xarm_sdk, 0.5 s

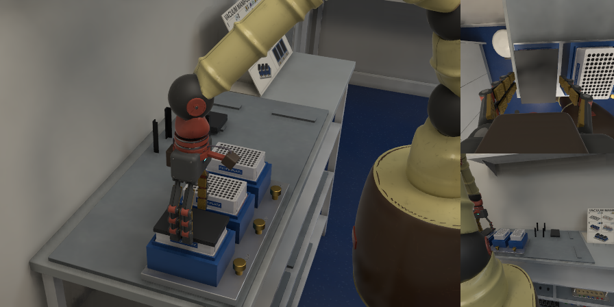R 576 211 1004, 0 0 -100, -24 -97 0, 101. Base. Camera 443 1133 1752, 5 -84 -53, -100 -8 3
arm.set_servo_cartesian([575.8, 211.1, 1004.4, 179.9, 0.1, -14.0])
arm.set_gripper_position(650)
base.move(0.0, 0.0, 0.0)

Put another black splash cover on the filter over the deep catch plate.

arm.set_servo_cartesian([577.6, 193.1, 1044.7, 179.9, 0.1, -14.0])
arm.set_gripper_position(682)
base.move(0.0, 0.1, 0.0)
